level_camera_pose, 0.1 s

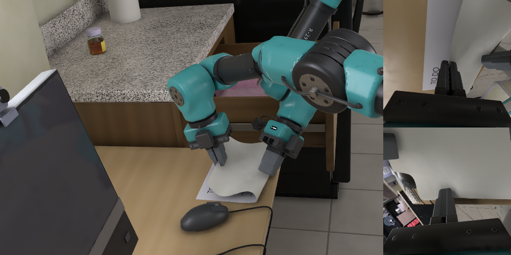R 88 686 1049, -54 69 -48, 52 72 46, 0. L -19 660 1074, 25 96 -7, 93 -26 -24, 2. Camera 1452, -6 47 88, 99 13 0
R522672512446569452552572546000 L495665519525596493593474476002

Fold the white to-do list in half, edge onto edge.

R522669511446569452552572546000 L495665519525597493593474476000
